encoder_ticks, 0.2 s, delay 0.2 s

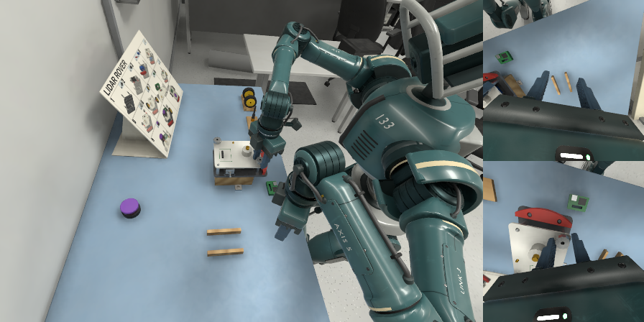R joints 104 6 -99 96 -77 81 -133, 383 54 126, 0 0 -100, -65 76 0, 31. L joints 100 75 -78 130 106 -105 42, 318 292 200, 0 0 -100, 26 97 0, 54. Torso joints 379. Base. Camera 436 550 675, 0 -66 -75, -98 -14 12
3234,2118,916,3141,1177,2966,539,31,3190,2902,1158,3525,3260,852,2529,54,379,0,0,2048

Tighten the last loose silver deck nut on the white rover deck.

3225,2121,926,3141,1169,2976,407,31,3191,2901,1159,3524,3260,851,2529,54,379,0,0,2048
